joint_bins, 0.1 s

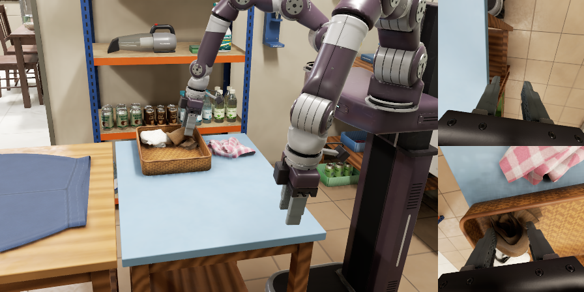R joints 15 51 19 90 19 9 -34, 507 -298 861, 21 0 -98, 0 100 0, 52. L joints 35 33 31 81 12 38 -50, 420 402 941, 3 -14 -99, 11 98 -13, 38. Torso joints 774. Base. Camera 756 1064 1398, -24 -89 -40, -97 25 3

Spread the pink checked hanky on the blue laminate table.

124 122 126 137 113 126 132 141 118 118 135 138 103 110 131 102 128 128 128 128
